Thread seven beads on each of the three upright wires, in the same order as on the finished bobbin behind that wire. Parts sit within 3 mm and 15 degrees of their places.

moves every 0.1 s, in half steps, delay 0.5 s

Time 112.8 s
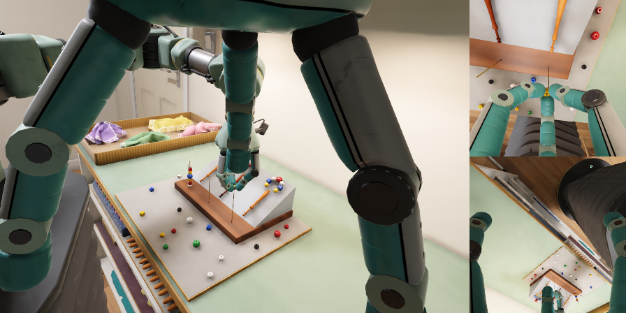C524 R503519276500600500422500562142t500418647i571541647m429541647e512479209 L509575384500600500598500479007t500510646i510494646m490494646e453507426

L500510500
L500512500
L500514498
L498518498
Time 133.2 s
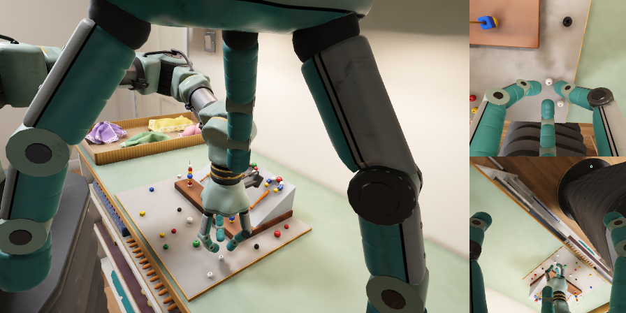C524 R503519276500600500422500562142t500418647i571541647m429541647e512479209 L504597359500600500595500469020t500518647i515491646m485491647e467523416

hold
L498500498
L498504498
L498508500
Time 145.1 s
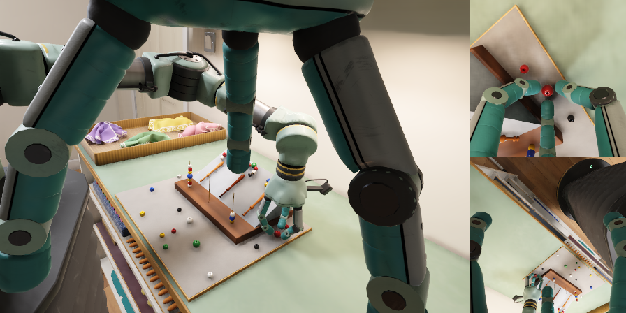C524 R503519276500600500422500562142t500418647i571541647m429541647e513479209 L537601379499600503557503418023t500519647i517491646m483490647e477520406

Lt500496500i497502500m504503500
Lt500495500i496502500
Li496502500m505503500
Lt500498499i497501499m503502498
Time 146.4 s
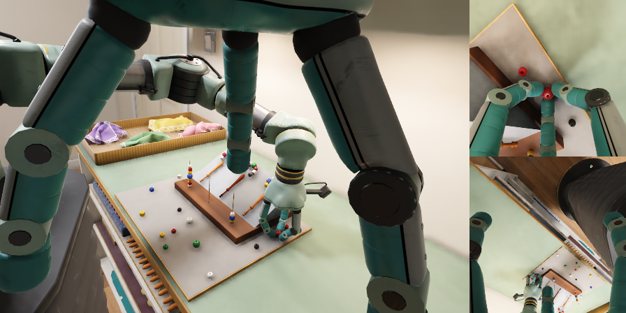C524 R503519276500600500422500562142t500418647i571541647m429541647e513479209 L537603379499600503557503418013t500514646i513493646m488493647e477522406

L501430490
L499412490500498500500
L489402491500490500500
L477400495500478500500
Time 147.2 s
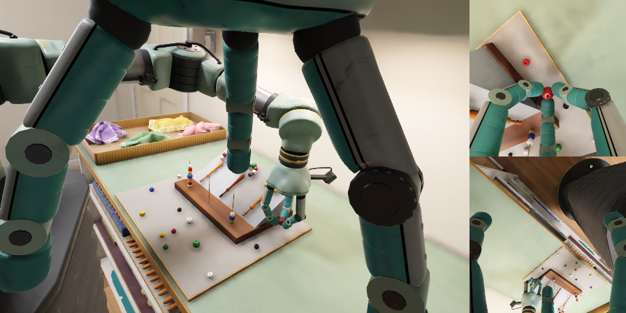C524 R503519276500600500422500562142t500418647i571541647m429541647e513479209 L538591378499600503558503418013t500514646i513493646m488493647e477515406

L415464517500452502500
L410482521500452500500
L414494521500452500500
L424500520500452500500
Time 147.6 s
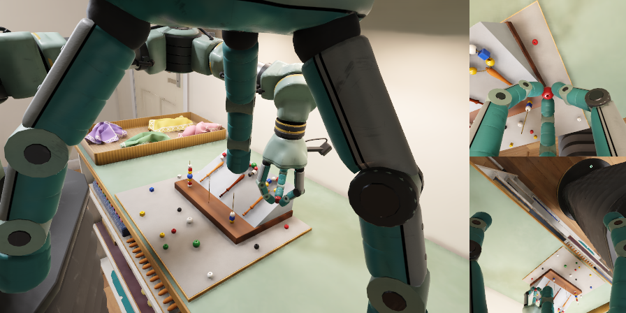C524 R503519276500600500422500562142t500418647i571541647m429541647e513479209 L532576377499600503571503430013t500514646i513493646m488493647e473506409

L441510513500454502500
L459518509500460502500t500497499i497503499
L476520505500472502500
L488516502500484500500
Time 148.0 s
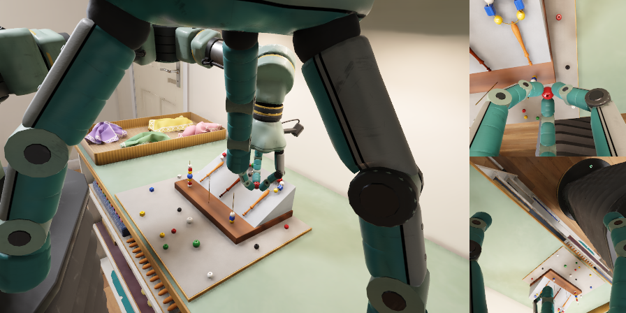C524 R503519276500600500422500562142t500418647i571541647m429541647e513479209 L519571380498600503587503451013t500514646i513493646m488493647e464502417

L494510501
hold
hold
hold
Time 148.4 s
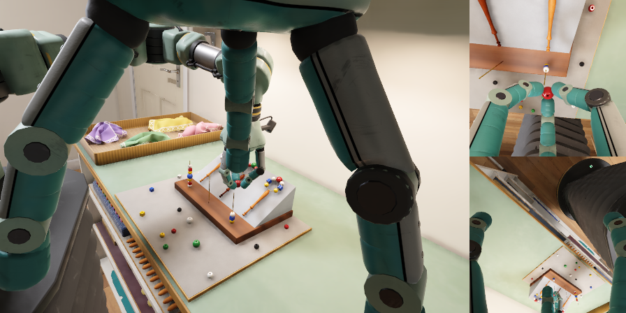C524 R503519276500600500422500562142t500418647i571541647m429541647e513479209 L510573383497600502597503474013t500514646i513493646m488493647e457504423

L496500501
L494502503
hold
L496504501
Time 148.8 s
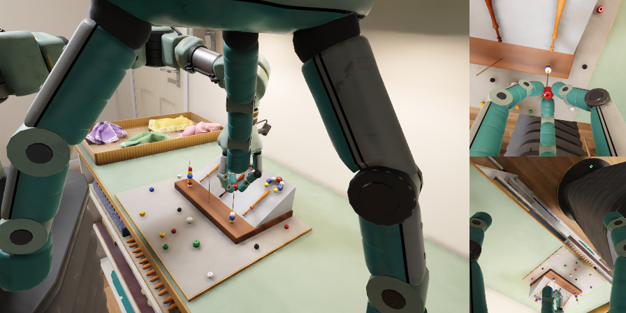C524 R503519276500600500422500562142t500418647i571541647m429541647e513479209 L509575383497600502598503479013t500514646i513493646m488493647e456506424

L498504500
L498508498
L498508500
L498510500
L498510500
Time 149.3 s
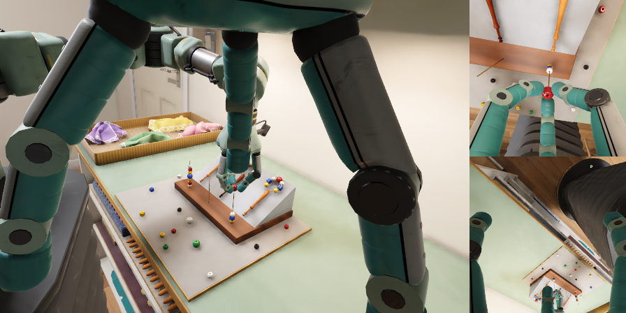C524 R503519276500600500422500562142t500418647i571541647m429541647e513479209 L509576383497600502598503479013t500514646i513493646m488493647e455506425

L498512500
L498516500
L500522498
L498530498
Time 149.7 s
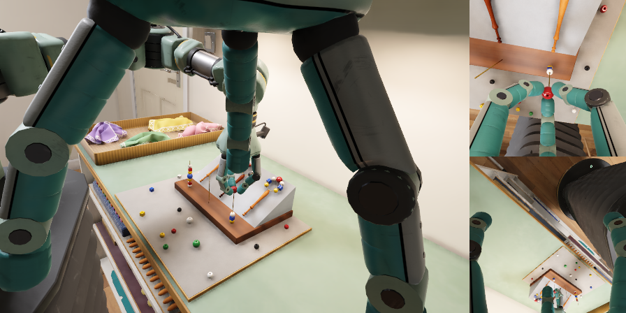C524 R503519276500600500422500562142t500418647i571541647m429541647e513479209 L509577384497600502598503479013t500514646i513493646m488493647e455507425

L498534498
L498534500
L498534500
L498530500
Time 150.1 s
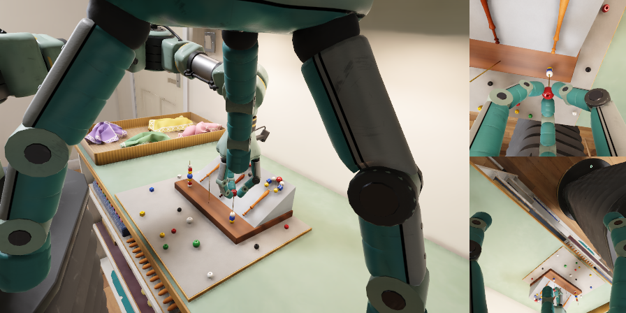C524 R503519276500600500422500562142t500418647i571541647m429541647e513479209 L509580384497600502598503479013t500514647i513494646m488493647e456509425

L498526500
L498520500t500496498i497501498m502503498
L498514500
hold
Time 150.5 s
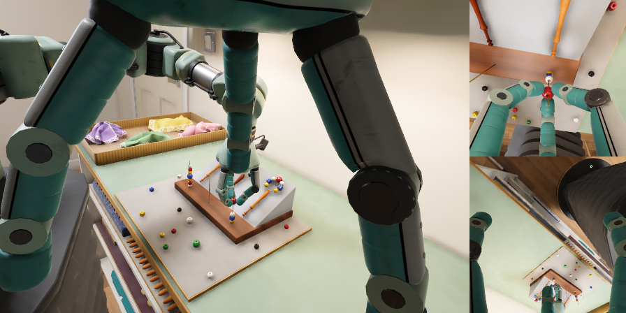C524 R503519276500600500422500562142t500418647i571541647m429541647e513479209 L509585383497600502598503479013t500514647i513494646m488493647e456511424

L498502500
hold
Lm504502499
hold
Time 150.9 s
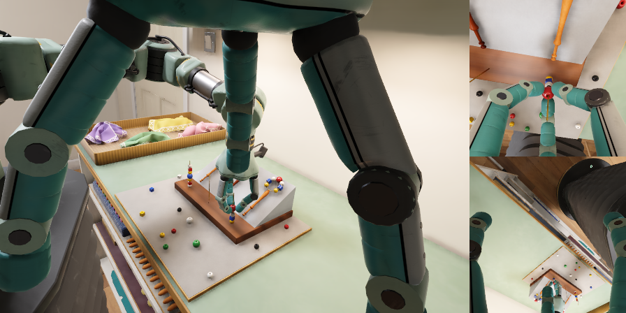C524 R503519276500600500422500562142t500418647i571541647m429541647e513479209 L509590384497600502598503479013t500514646i513493646m487494647e456514424

hold
Lt500498499i499501499m502501499
Lt500501500i499500500m500500499
Lt500502500i501499500m498499500
Lt500503500i503499500m497499500
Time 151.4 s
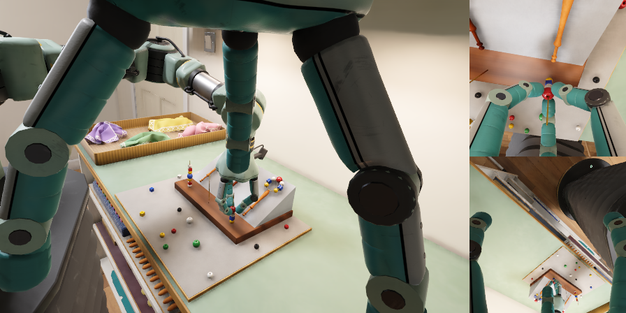C524 R503519276500600500422500562142t500418647i571541647m429541647e513479209 L509590384497600502598503479013t500514646i512493646m487494647e456515424

Lt500503500i504498500m497498500
Lt500503500i503499500m497498500
hold
Lt500502500i501499500
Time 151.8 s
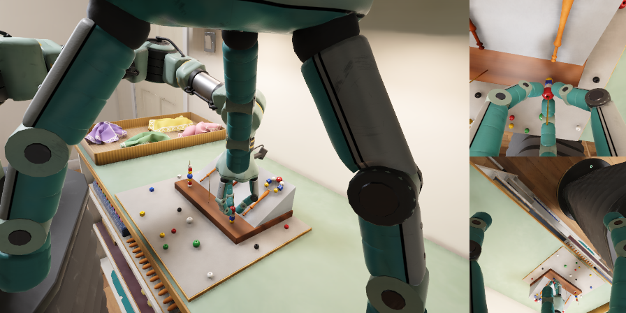C524 R503519276500600500422500562142t500418647i571541647m429541647e513479209 L509590384497600502598503479014t500515646i512492646m487493647e456515424

Li501499501m500499500
hold
hold
L498492498
